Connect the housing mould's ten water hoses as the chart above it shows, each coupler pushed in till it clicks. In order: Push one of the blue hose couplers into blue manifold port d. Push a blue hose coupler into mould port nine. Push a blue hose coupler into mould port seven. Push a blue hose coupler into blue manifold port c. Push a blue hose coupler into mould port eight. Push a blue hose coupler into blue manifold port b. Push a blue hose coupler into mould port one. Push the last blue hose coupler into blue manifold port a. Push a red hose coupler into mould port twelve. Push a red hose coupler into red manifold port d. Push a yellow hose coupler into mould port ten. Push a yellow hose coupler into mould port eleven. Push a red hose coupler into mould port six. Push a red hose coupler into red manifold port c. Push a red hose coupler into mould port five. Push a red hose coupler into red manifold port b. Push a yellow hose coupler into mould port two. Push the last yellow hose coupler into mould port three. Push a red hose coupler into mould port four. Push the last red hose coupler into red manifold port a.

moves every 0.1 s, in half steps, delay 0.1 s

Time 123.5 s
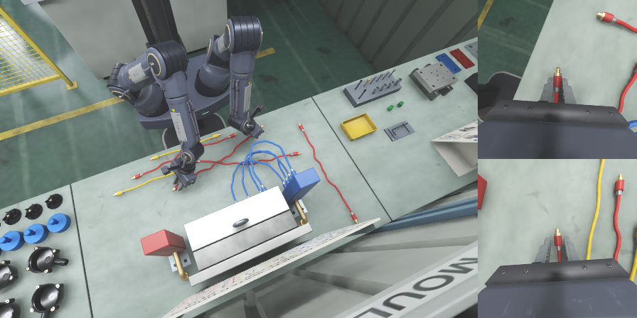C568 R438750321460587470440500580026e452635382 L528749391542585532562500421015e505625398

R499510502
hold
hold
R499502502501500498474
hold
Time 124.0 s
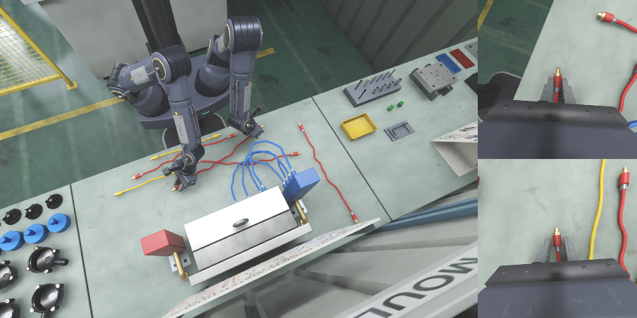C568 R438753321460586470440500580026e453637381 L528749391542585532562500421015e505625398

hold
hold
hold
hold
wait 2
